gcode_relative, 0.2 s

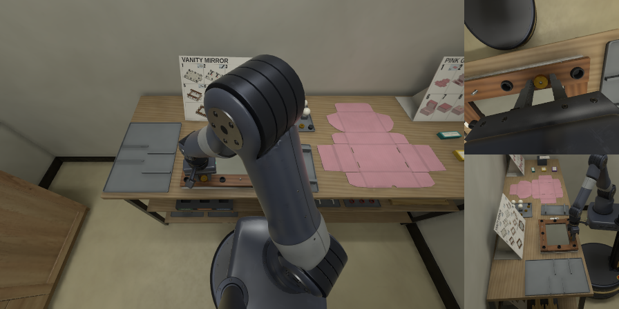R 281 338 859, 0 0 -100, -29 96 0, 35. Base. Camera 8 168 1515, 52 10 -85, 20 -98 0

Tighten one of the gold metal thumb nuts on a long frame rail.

G91 G1 X-0.6 Y-0.4 Z0.7 A0.0 B0.0 C23.9 S35.1
